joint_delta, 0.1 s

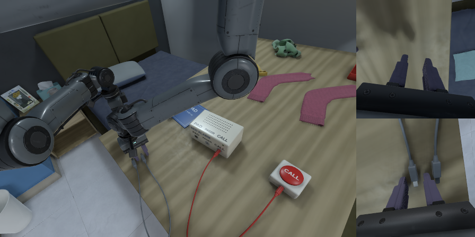R joints -10 0 -67 77 29 -72 29, 144 78 15, 0 0 -100, -16 99 0, 32. L joints -8 2 -17 94 -38 -87 -34, 323 95 85, -5 -3 -100, 100 2 -5, 32. Torso joints 630. Base. Camera -282 -11 559, 70 -16 -70, -36 -92 -15

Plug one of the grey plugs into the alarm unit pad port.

R500500500501500500500468 B500500500
